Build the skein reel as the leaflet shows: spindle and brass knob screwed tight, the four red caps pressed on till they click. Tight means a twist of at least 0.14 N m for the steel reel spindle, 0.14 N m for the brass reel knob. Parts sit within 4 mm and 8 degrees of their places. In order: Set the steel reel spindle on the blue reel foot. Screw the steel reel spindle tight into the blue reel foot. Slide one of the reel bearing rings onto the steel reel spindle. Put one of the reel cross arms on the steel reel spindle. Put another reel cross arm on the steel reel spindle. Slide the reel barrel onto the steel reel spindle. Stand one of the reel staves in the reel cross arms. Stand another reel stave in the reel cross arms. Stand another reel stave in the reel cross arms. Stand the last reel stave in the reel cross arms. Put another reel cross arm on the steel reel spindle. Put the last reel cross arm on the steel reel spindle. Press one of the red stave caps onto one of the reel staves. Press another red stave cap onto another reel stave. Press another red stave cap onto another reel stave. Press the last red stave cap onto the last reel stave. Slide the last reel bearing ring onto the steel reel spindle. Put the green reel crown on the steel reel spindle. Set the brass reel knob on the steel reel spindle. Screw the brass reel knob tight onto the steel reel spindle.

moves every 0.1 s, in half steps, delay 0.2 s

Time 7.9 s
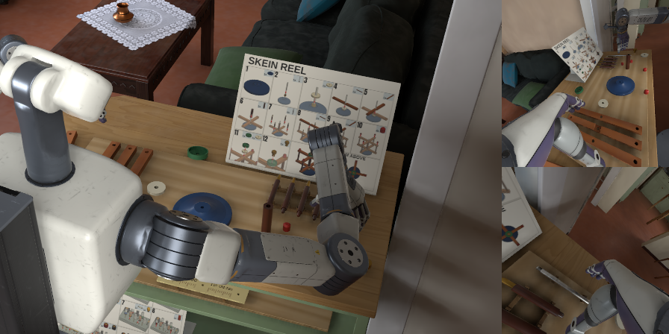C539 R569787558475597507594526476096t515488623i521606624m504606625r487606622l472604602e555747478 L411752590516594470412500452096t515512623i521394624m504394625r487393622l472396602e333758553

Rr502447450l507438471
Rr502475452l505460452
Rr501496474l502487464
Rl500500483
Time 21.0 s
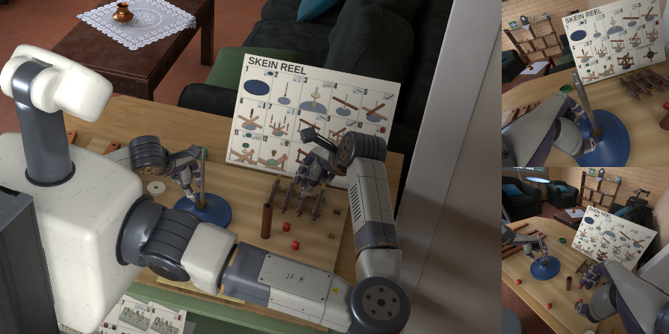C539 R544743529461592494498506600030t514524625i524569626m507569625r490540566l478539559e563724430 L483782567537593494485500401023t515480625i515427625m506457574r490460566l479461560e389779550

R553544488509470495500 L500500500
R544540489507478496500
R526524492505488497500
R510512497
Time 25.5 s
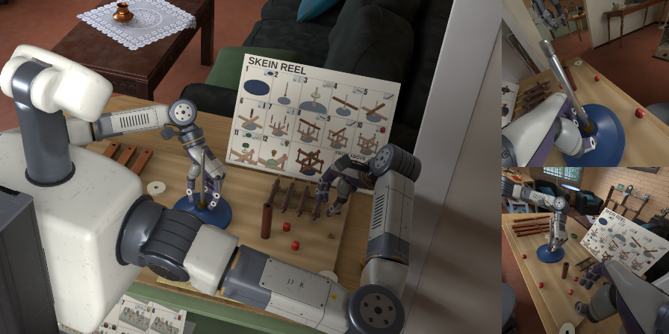C539 R556752527467594492475500597030t514524625i524569626m507569625r490540566l478539559e562729432 L486790567489593464403498524021t515478624i515427625m507457571r491460561l479461557e387751574

L494498497499406498500r500500502
L494500497499408498500m500499501r500500502
L495502496500406500500r500500502
L497500495500398500500
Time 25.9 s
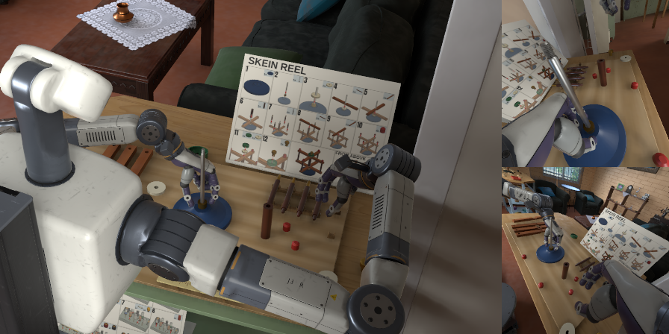C539 R556752527467594492475500597030t514524625i524569626m507569625r490540566l478539559e562729432 L486790567514593466408499460022t515479624i515427625m506457573r491460564l479461559e373755572

L499500494500394500500
L500500496500392500500
L499500498500404500500
L498500497501424502500t500499500i500501500
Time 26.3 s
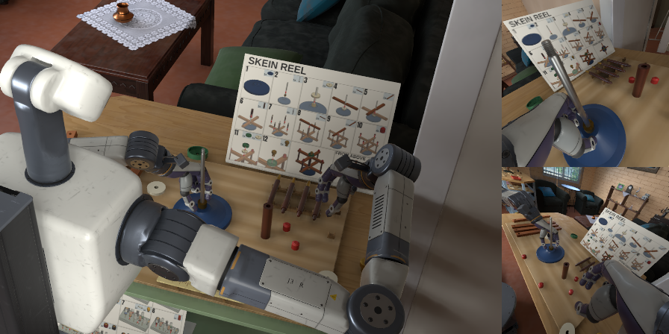C539 R556752527467594492475500597030t514524625i524569626m507569625r490540566l478539559e562729432 L486790566533593482454499411022t515479624i515427625m506456574r491460565l479461559e379767564

L498502497502450503500t500495500i500505500
L499502498500472504500
L500502500499486503500t500495500i500505500
Lt500496500i500506500
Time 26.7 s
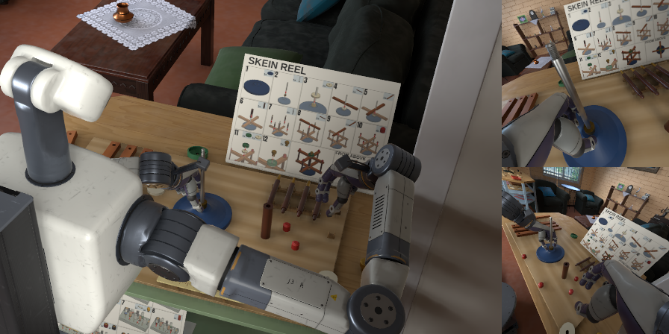C539 R556752527467594492475500597030t514524625i524569626m507569625r490540566l478539559e562729432 L486790566538593499499500400018t515476624i515430626m506456574r491460566l479461559e390772558

Lt499496500
Lt499496500i500506500
Lt499501500i500506500
L500502500500504500500t500496499i500505499
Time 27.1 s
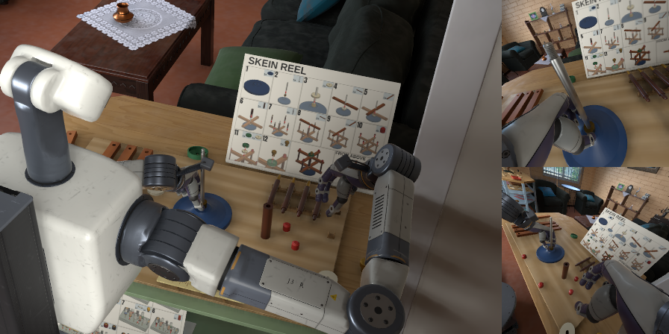C539 R556752527467594492475500597030t514524625i524569626m507569625r490540566l478539559e562729432 L486790566537593500502500400011t515472625i515435626m506456574r491460566l479461559e391772557

L501502502500524500500t501490497i502509496m500500498r499499498l500500498e475488517
L501502502500550500500t501484496i502514495m500500497r500500497l501500497
L501502506500582500500t501486496m500500497r500500497
L501502506498602501500t501486496m500500497r500500497l501499497e418446549
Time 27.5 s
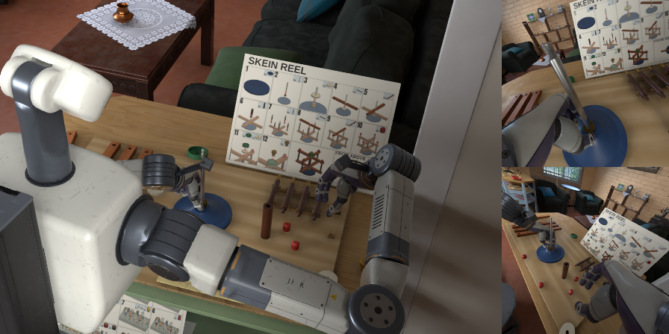C539 R556752527467594492475500597030t514524625i524569626m507569625r490540566l478539559e562729432 L486790567537593497492500400009t515471624i515437625m506456573r490459564l479461558e387770560

L503502505498610501500t501487496m500500497r500500497
L505502504498608501500m500500497r500500497l500500498
L505502504499602498500m500500497r500500497l500500498
L505502504499598498500
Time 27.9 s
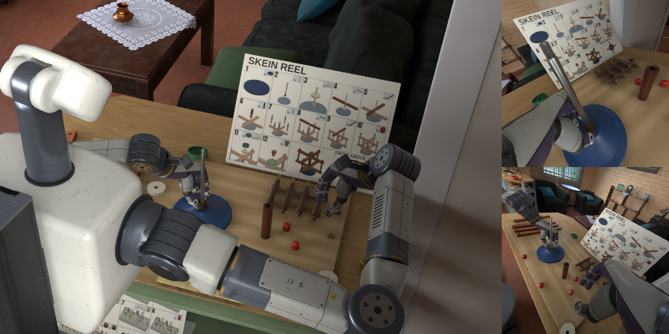C539 R556752527467594492475500597030t514524625i524569626m507569625r490540566l478539559e562729432 L486790567526593475432499427008t516469624i515437626m506456569r490460561l479460555e374759570

L505502501497596499500m500500497r500499498l500499498
L505502501498596501500
L506502499497600499500t500488497i503515495m500500497r499499498l500499498
L505502497499606498500
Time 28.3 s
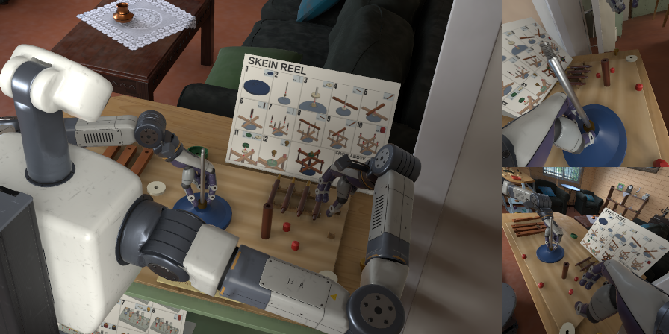C539 R556752527467594492475500597030t514524625i524569626m507569625r490540566l478539559e562729432 L486790567505593464401499484008t516469624i515436626m506456566r491459558l479459553e380750575

L507502496500612500500
L506502494500616500500t500489497i502516495m500499499r500498499
L504502491498614501500e653444466
L502500492500596500500e630438465
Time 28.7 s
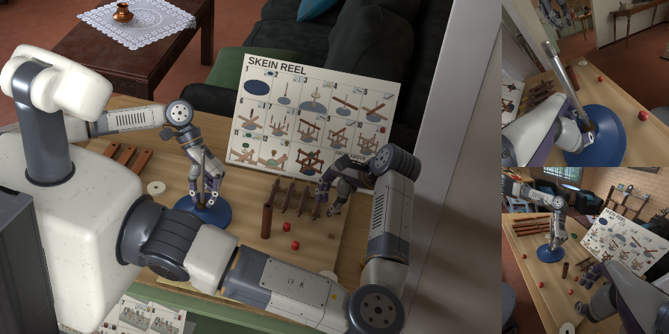C539 R556752527467594491475500597030t514524625i524569626m507569625r490540566l478539559e562729432 L487790567480593469416500554008t515469624i516436626m506456564r490459556l478459551e405745573

L500500496501570502500t501491498i502512497e596444466
L499500498t501496499i501504499
L500502500501506502500t501500500i500498500r500501500e511484496
L499502503502476499500t501502500i500496500e466500522
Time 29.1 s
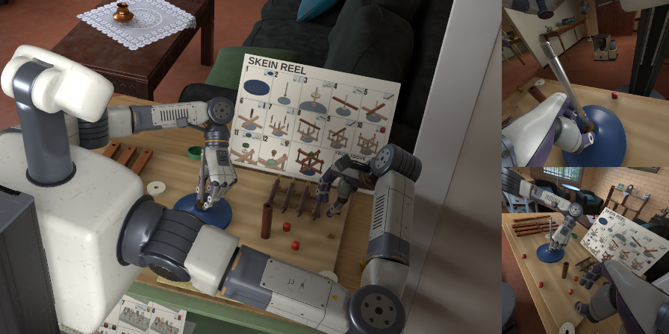C539 R556752527467594492475500597030t514524625i524569626m507569625r490540566l478539559e562729432 L487790567466593485460500592009t514470624i515436626m506455563r490457556l478459551e425735566

L498502504502452499500t501504500i500495500
L494502506500424500500t500508500i500493500m500500502r500500503l500500503
L494502506500400500500m500502507r500501503l500501503e358528551
L492502507500386500500t500504500i500497500m500502507r500502507l501502506e344520545
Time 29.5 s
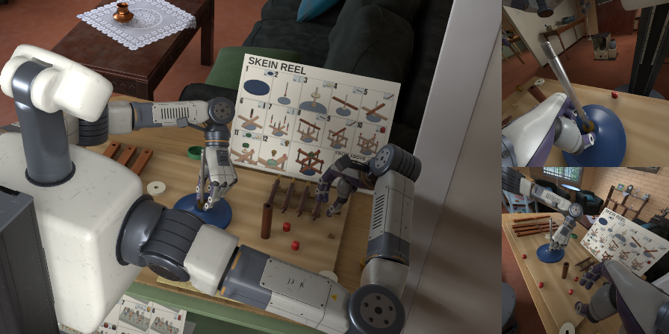C539 R556752527467594492475500597030t514524625i524569626m507569625r490540566l478539559e562729432 L487790567469593480443499582015t515473624i515432626m506455563r490458556l478459551e413737572

L490500503499386498500m500501508r500501505e350508532
L491498500501398497500l500500503e378496521
L493498499501410497500r500500502l500500502e407484514
L496498500501418497500r500500502l500500502
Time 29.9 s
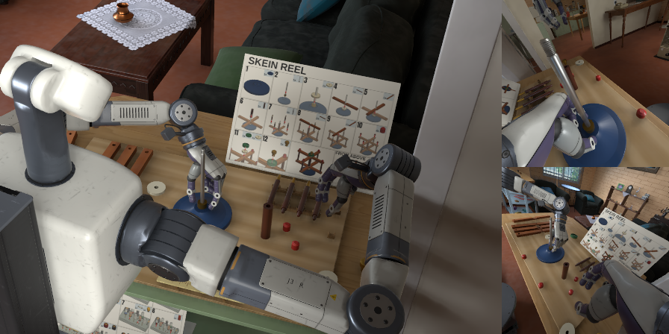C539 R555752527467594492475500597030t514524625i524569626m507569625r490540566l478539559e562729432 L486791567490593464403498523022t515479624i515427626m506457572r490460563l479461557e386739579

L495500499499422498500m500500501r500500502e445510497
L495500496499424498500r500500502e459554480
L496502493499420498500e473596460
L496500498500410500500e493598456
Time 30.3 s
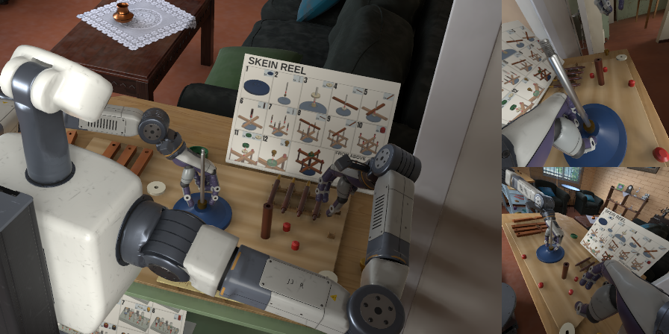C539 R556752527467594492475500597030t514524625i524569626m507569625r490540566l478539559e562729432 L486791567511593465405499468022t515479624i515427626m507457574r490460565l479461559e374741579

L496500498500398500500
L498498497500390500500
L499500494502392499500
L499500494501406502500e582542467
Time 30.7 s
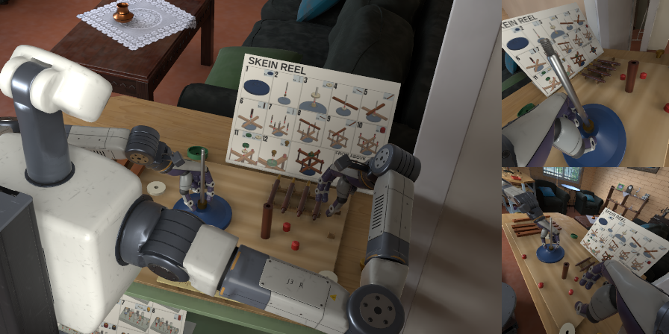C539 R556752527467594492475500597030t514524625i524569626m507569625r490540566l478539559e562729432 L486791567530593478442499418022t515479624i515427626m507457574r490460566l479461559e376758570

L500500496501428502500t500495500i500506500e573518479
L501502497501456502500
L501504497499478503500i500506500
L499502498499492503500t500496500i500506500
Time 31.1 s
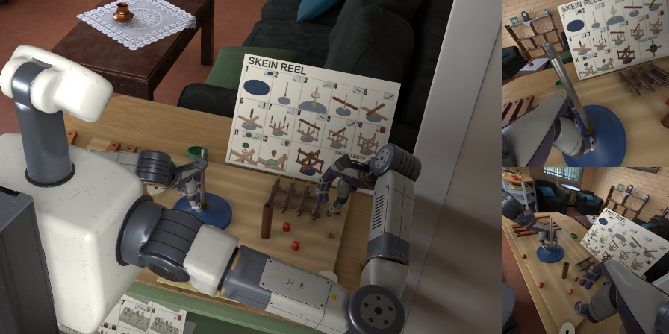C539 R556752527467594492475500597030t514524625i524569626m507569625r490540566l478539559e562729432 L486790566538592498496500400018t515476624i515430626m507457574r490460566l479461559e389764565

Lt500496500i500506500
Lt500496500i500506500
Lt500496500i500501499
Lt500496499i501507498r500500499
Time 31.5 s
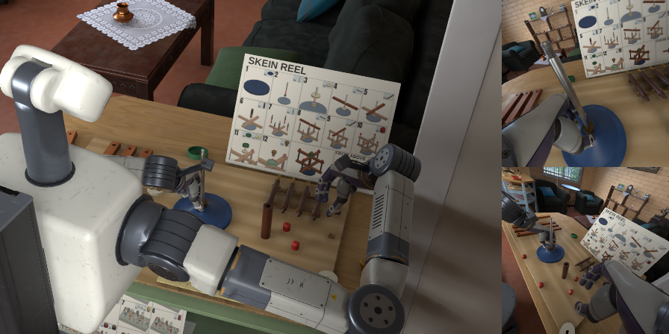C539 R556752527467594492475500597030t514524625i524569626m507569625r490540566l478539559e562729432 L486790566537593500502500400011t515472624i515436626m507457574r490460566l479461559e391764565

L500502500500512500500t501491497i502513496m500500497r500500497l500500498
L499500503500532500500t501487496i503517495l501500497
L500500504500562500500m500500497r500500497e437468531
L501500506500590500500m500500497r500500497l501499498
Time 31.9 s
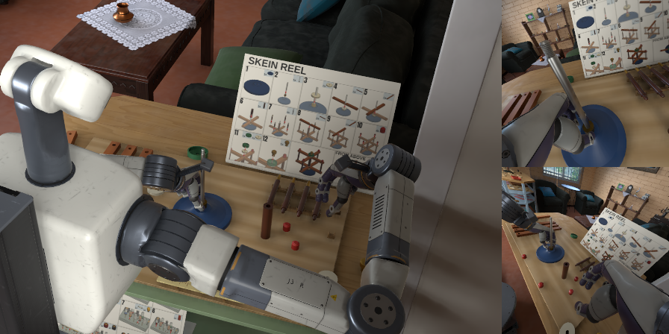C539 R556752527467594492475500597030t514524625i524569626m507569625r490540566l478539559e562729432 L486791566537593497493500400009t516471624i516437626m507456572r490460564l479461558e388764566

L503502505498606501500m500500497r500500497l500500498
L503502505498608501500m500500497r500500497l500500498e441432538
L504500502499602498500
L504500502499592498500m500500497r500499497l500499498
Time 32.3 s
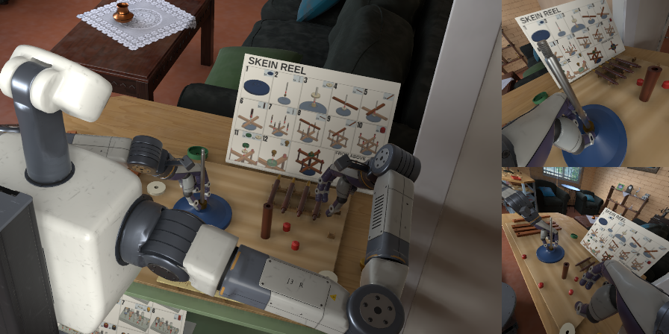C539 R555752527467594492475500597030t514524625i524569626m507569625r490540566l478539559e562729432 L486791567526593475434499425008t516470624i516437626m507456568r490460560l479460555e375753574

L504500502499586498500
L504500502498582501500m500500497l500499498
L505502501498582501500m500500497r499499498l500499498
L506502499498586501500
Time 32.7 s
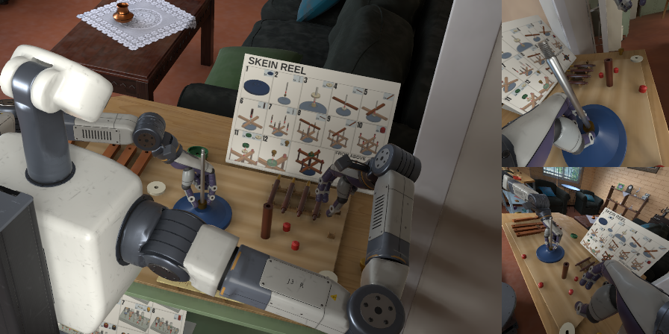C539 R556752527467594492475500597030t514524625i524569626m507569625r490540566l478539559e562729432 L487791567508593464403499476008t516470624i516437626m507456565r490459558l479459553e377743578

L505502497499594498500
L505502497499606498500m500499499r500498499
L507502496500614500500
L506502494500618500500
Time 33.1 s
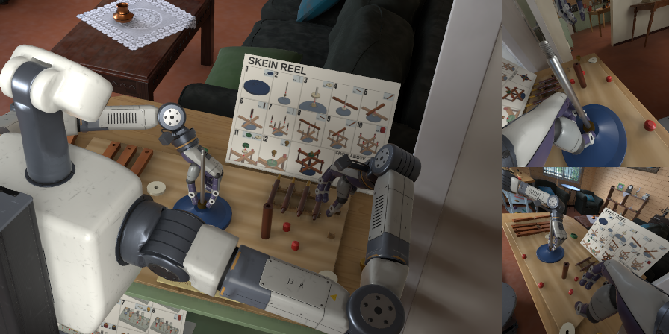C539 R556752527467594492475500597030t514524625i524569626m507569625r490540566l478539559e562729432 L487791567486593466408499538008t516470624i516437626m507456563r490458556l478459551e394743577

L503500494500606500500e649454454
L501500495500582500500i501515495
L501500497501548502500t500494498i500507498
L500500500501518502500t501500500i501500500e526484485
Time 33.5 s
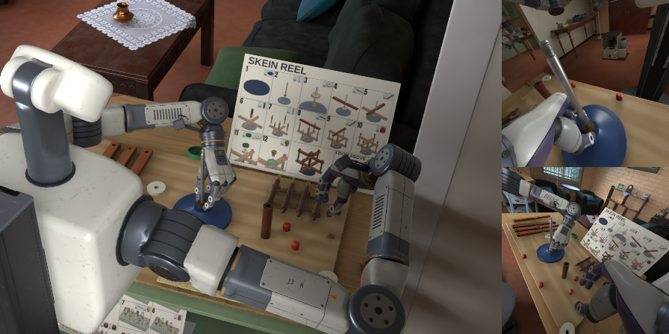C539 R556752527467594491475500597030t514524625i524569626m507569625r490540566l478539559e562729432 L487791567467593483454500589009t516470624i516437626m507455562r490457556l478459551e421736568

L499500503501486502500t500502500i501497500
L498500504500460500500t500504500i501495500
L496500505500430500500t500509500i500491500m500501503r500502502l500501501
L492500507502404499500t499507500i499492500m500501506r500501504l500501503e359524555
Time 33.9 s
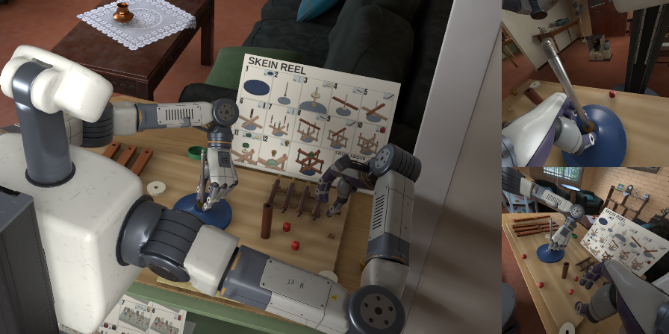C539 R556752527467594492475500597030t514524625i524569626m507569625r490540566l478539559e562729432 L488791567467593482451499587013t516473624i516434626m507455562r490457556l478459551e421735569

L492498507502386499500t499503500i499496499r500502507l500501503e340520550
L490500503499382498500m500500506l501502506e343510536
L492498502499390498500m499500506r500500504l500500503
L493498499499406498500r500500502l500500503
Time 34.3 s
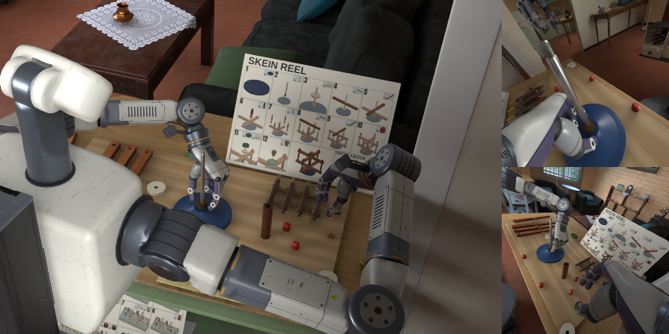C539 R555752527467594492475500597030t514524625i524569626m507569625r490540566l478539559e562729432 L487791567486593466406498535022t515479624i515427625m507456569r490459562l478460555e393739578

L496498498501418497500m500500503r500500502l500500502
L496500498499424498500e449488504
L496500498499426498500m500500501r500500502
L494502497499428498500r500501501l501500501
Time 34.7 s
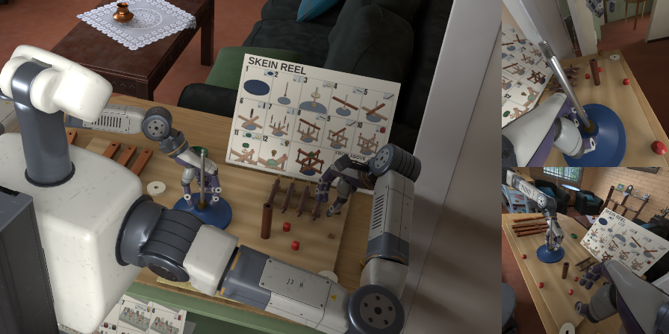C539 R556752527467594492475500597030t514524625i524569626m507569625r490540566l478539559e562729432 L486791567508593465403499476022t515479624i515427625m506457574r490459565l478461559e377736581

L495500496500428500500
L496500498500416500500
L498500497500404500500
L500500496502392499500
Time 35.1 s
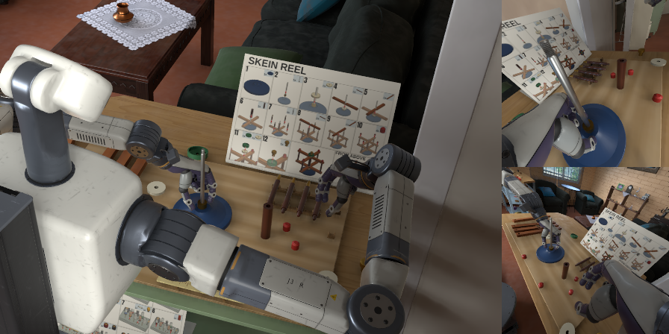C539 R556752527467594492475500597030t514524625i524569626m507569625r490540566l478539559e562729432 L486791566524593472427499432022t515479624i515427625m506457574r490460566l479461559e374742578

L499500494502384499500e592568464
L501500493500392500500
L501500495501412502500i500499500
L501500497502442503500t500496500i500503500
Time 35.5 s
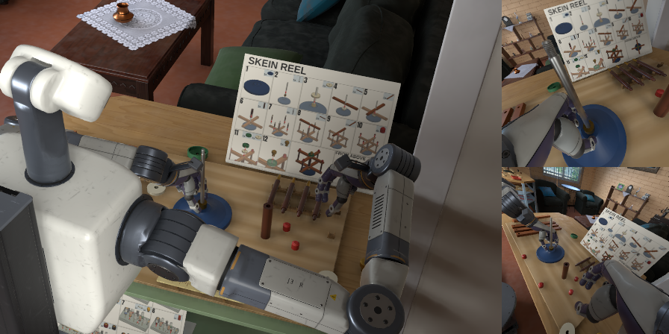C539 R556752527467594492475500597030t514524625i524569626m507569625r490540566l478539559e562729432 L486790566538592496491499400022t515479624i515427625m506457574r490460566l479461559e388755572

L499502498502468503500e540508486
L499502498499486503500t500496500
Lt500496500i499503500
hold
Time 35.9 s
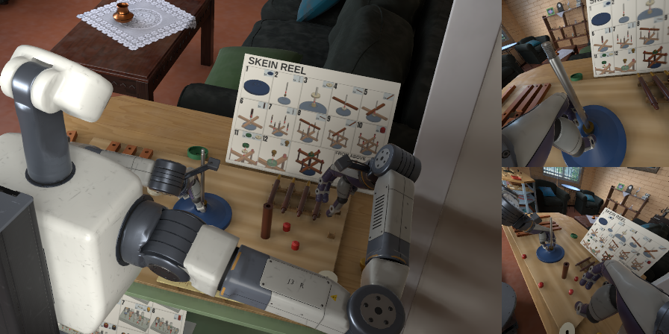C539 R556752527467594492475500597030t514524625i524569626m507569625r490540566l478539559e562729432 L486790566537593507519500402017t515475624i516429625m506457574r490460566l479461559e397758568

Lt500497500i500503500
Lt500497500i500504500
Lt500497500
Lt500501500i500504500
Li500504500
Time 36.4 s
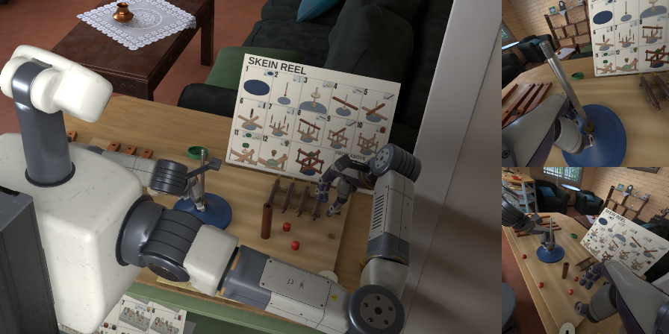C539 R556752527467594492475500597030t514524625i524569626m507569625r490540566l478539559e562729432 L486791566536593507520499402012t515471624i515433625m506457574r490460566l479461559e397758568

L499500503500510500500i500504500
L499500503500530500500t500495499i500503499
L500500504500558500500t500490498i501507498m500500497r500500497l500500498
L501500506500586500500t500491498i501506498e409456538
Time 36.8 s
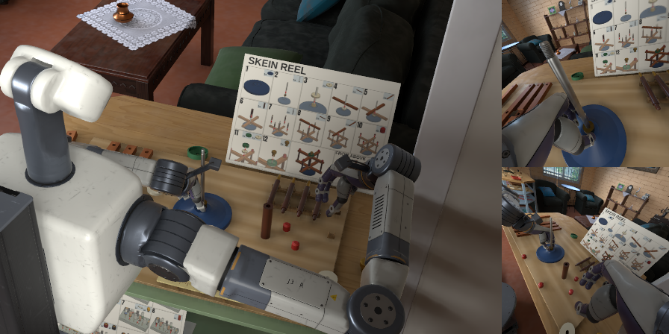C539 R556752527467594492475500597030t514524625i524569626m507569625r490540566l478539559e562729432 L486791566536593505515500401012t515473624i515436625m506457574r490460566l479461559e395757569

L502500508500606500500t500492498i501508498m500500497r500500497l501500497
L502500508497614499500t500491498i501509498m500500497r500500497e411430537
L504500507497610499500t500489497i502510497m500500497r500500497l501499498e438426533
L503498505499594498500t500488497i502512497m500500497r500500497l500500498e471420530
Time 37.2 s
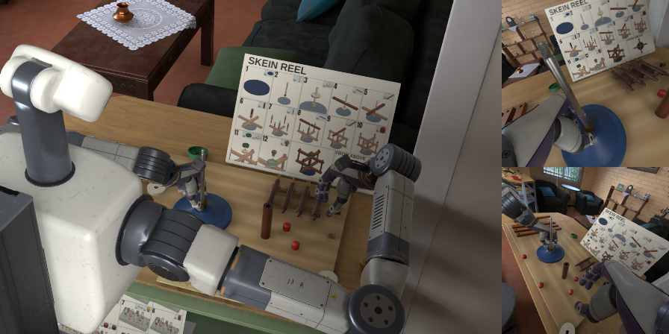C539 R556752527467594492475500597030t514524625i524569626m507569625r490540566l478539559e562729432 L486791566532593484457499410009t516470624i515436625m506456571r490460563l479461557e378747576

L502500503499580498500i502512496m500500497r500500497l500500498
L502500503499574498500m500500497l500500498
L505500504499570498500i502513496m500500497r500499498l500499498
L505500504499568498500
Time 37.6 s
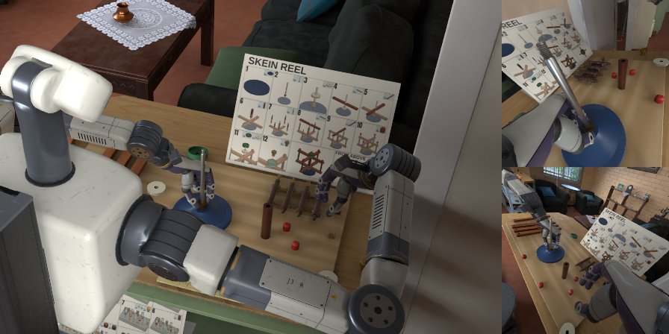C539 R556752527467594492475500597030t514524625i524569626m507569625r490540566l478539559e562729432 L486791567516593468412499452008t516469624i515436625m506456567r490460559l479460554e375734581

L505500504499570498500m500499498r500499498l500499498e540506498
L505500501500578500500
L507500501500588500500
L508500498498600501500m500499499r499498499l500499499
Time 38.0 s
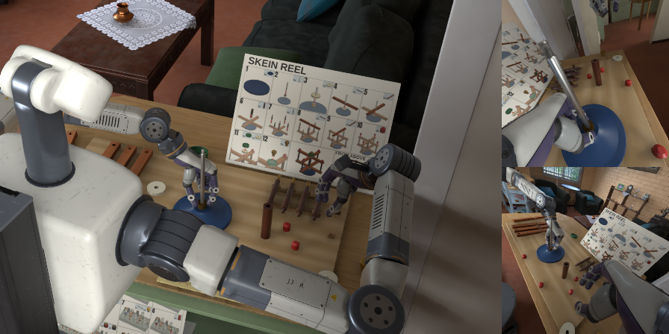C539 R556752527467594492475500597030t514524625i524569626m507569625r490540566l478539559e562729432 L487791567500593463400499498008t517469624i516436625m506456564r491459557l479459552e383734581

L507500496498608501500e637502470
L506500494498614501500e652488455
L505500493500616500500e662478440
L503500494498604501500e649478427
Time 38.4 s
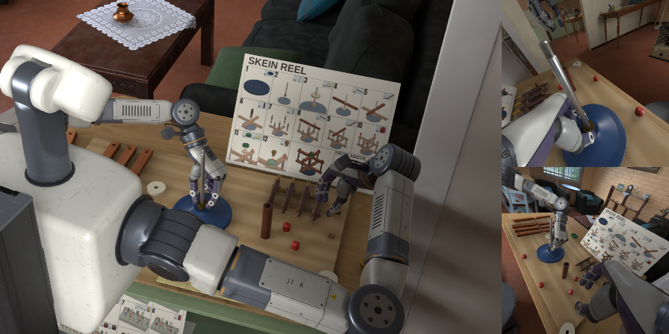C539 R556752527467594491475500597030t514524625i524569626m507569625r490540566l478539559e562729432 L487791567477593471421499561009t517469624i515436625m506455563r490458556l478458551e408735575

L501500495501584502500
L500500496501554502500t499494498i501507498
L499500498501522502500t501500500i500500501
L498500501499490503500t500502500i500498500
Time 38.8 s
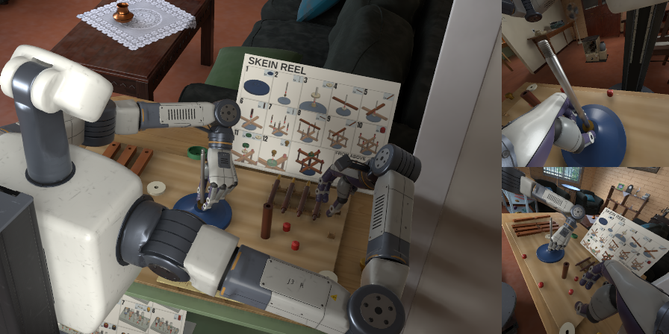C539 R556752527467594492475500597030t514524625i524569626m507569625r490540566l478539559e562729432 L487791567465593491474500596009t516469624i515436625m506455563r490457556l478458551e431732563

L498500504500464500500t500504500i500496500
L498500504500438500500t500508500i500493499m500500502r500501502l500501501
L496500505500412500500t499507500i500493500m500501506r500503503l501503503e374516569
L494500506500394500500i500497500r500502506l500501504
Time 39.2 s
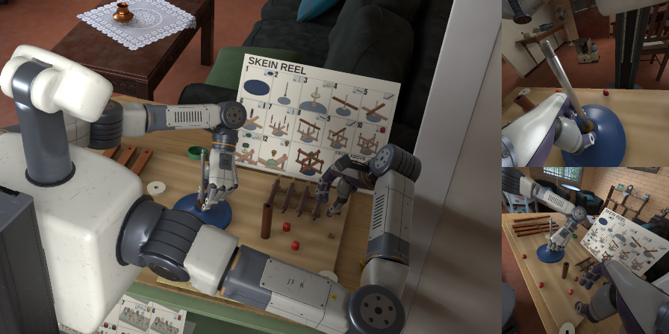C539 R556752527467594492475500597030t514524625i524569626m507569625r490540566l478539559e562729432 L487791567465593487464499593014t516473624i515433625m506455563r490457556l478458551e423734568

L491500505499388498500m500500506r500501504l500501503
L493498504499388498500m500501505r500500503l501501505e352506538
L494496501499394498500m500501505r500500502e373482528
L496496500499404498500r500500502l501500504e403456523
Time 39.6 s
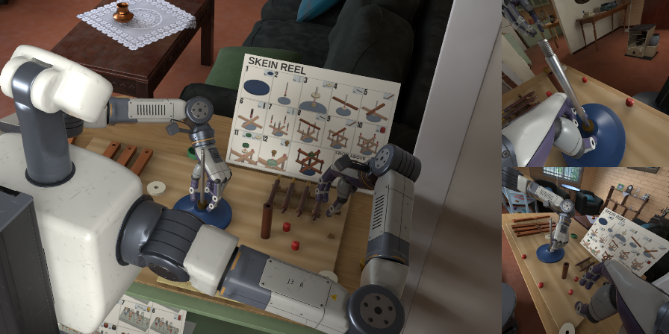C539 R556752527467594492475500597030t514524625i524569626m507569625r490540566l478539559e562729432 L487791567481593469412498548022t515478624i515428625m506455570r490460561l478460555e395736579

L495498499499416498500r500500502l500500502
L495500499499430498500r500500502
L496500498499438498500r500500502e464478505
L496500498499438498500e474506499
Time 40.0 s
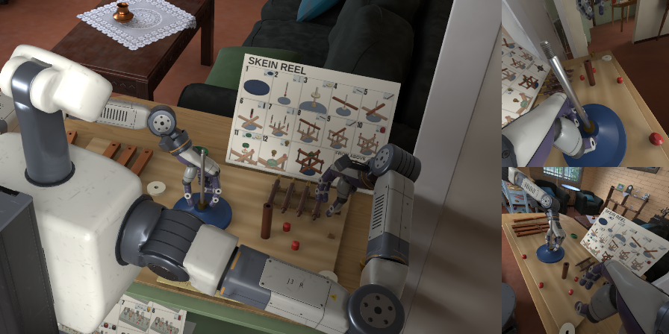C539 R556752527467594492475500597030t514524625i524569626m507569625r490540566l478539559e562729432 L486791567503593463401499488021t515479624i515428625m506457574r490460564l479461559e380727583

L496502498500436500500
L496500498500434500500
L497500499500430500500
L498500497500416500500
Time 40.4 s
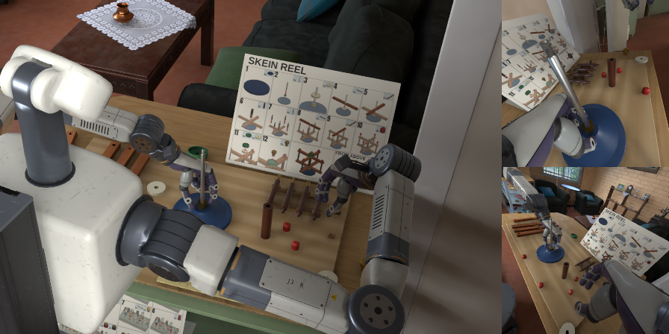C539 R556752527467594492475500597030t514524625i524569626m507569625r490540566l478539559e562729432 L486791567518593468414499448021t515479624i515428625m506457574r490460566l479461559e375731582

L500500496502400499500
L499498494502388499500e579566473
L499500494502390499500
L501500493501408502500
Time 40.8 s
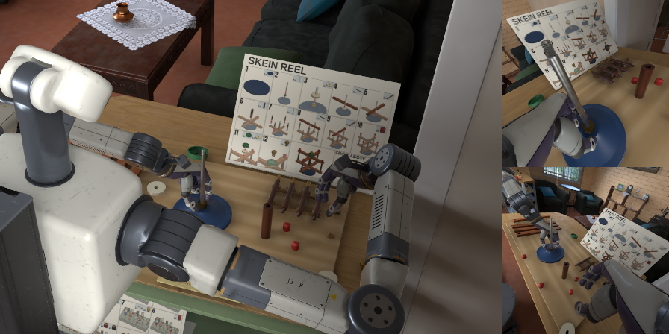C539 R555752527467594492475500597030t514524625i524569626m507569625r490540566l478539559e562729432 L486791567534593484458499409021t515479624i515428625m506457574r490460566l479461559e382744578

L501502495499432503500t500495500i500504500e576532473
L501500497499460503500
L500502500501480502500i500504500
L500502500501492502500t500496500i500504500
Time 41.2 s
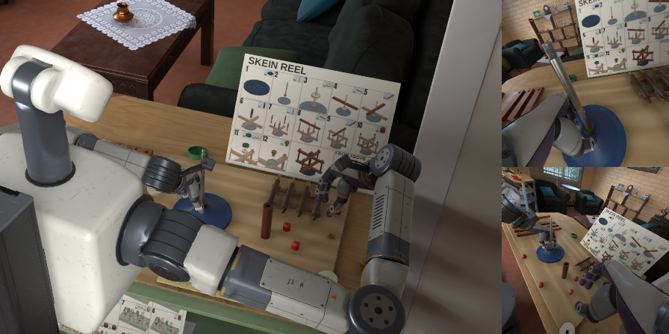C539 R556752527467594492475500597030t514524625i524569626m507569625r490540566l478539559e562729432 L486790566538592504514499401018t515476624i515430625m506457574r490460566l479461559e397751573

Li500504500
Lt500496500i500504500
Lt500501500i500504500
Li500504500
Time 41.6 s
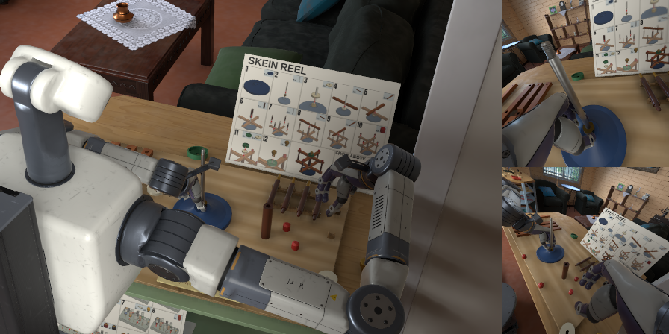C539 R556752527467594492475500597030t514524625i524569626m507569625r490540566l478539559e562729432 L486791566537593507520499402012t515472624i516435625m506457574r490460566l479461559e398751572

L500500500500514500500t500497499i500502499
L499500503500536500500t501491498i501507498m500500498r500500499l500499499
L498500505500566500500t501486496i502512496m500500497r500500497l501500497e429466529
L499500507500592500500t500486497i502513496m500500497l501499497
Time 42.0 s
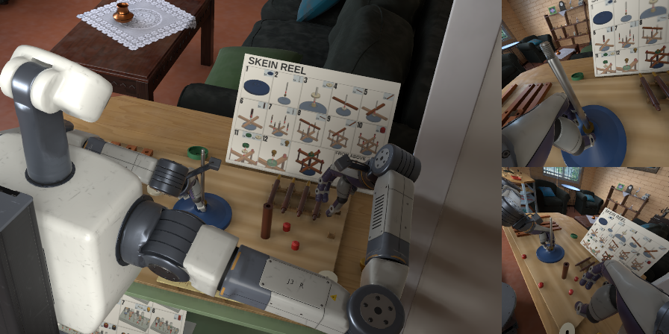C539 R556752527467594492475500597030t514524625i524569626m507569625r490540566l478539559e562729432 L486791566537593505514500401011t516472624i515436625m506457574r490460566l479461559e395750573

L502500508498608501500m500500497r500500497e401440533
L502502508498614501500m500500497r500500497l501500498e422430528
L503500505500604500500t500487496i502513496m500500497l500500498e449424524
L503500505499586498500m500500497r500500497l500500498e480422521
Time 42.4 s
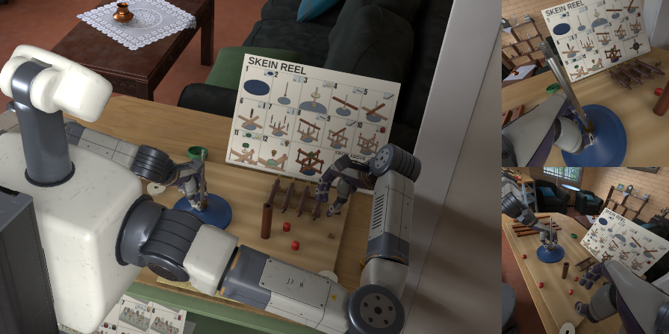C539 R555752527467594492475500597030t514524625i524569626m507569625r490540566l478539559e562729432 L486791567532593482454499411009t516470624i516437625m507456570r490460562l479460556e378739580

L502500503499570498500
L502500503499564498500m500500497r500499497l500499498
L502500503499560498500
L505500504500558500500i502513496m500500497l500499498
